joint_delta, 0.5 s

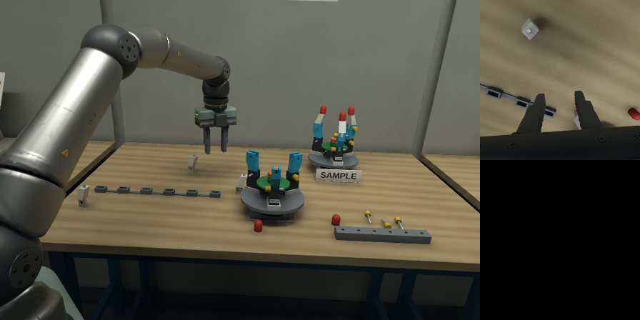R joints -34 46 -17 63 13 74 -56, 629 272 111, 0 0 -100, 96 -29 0, 40. Torso joints 461. Base. Camera 19 -498 465, 63 68 -37, 74 -67 3

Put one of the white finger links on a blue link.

R475580591368439537254500 B500500500
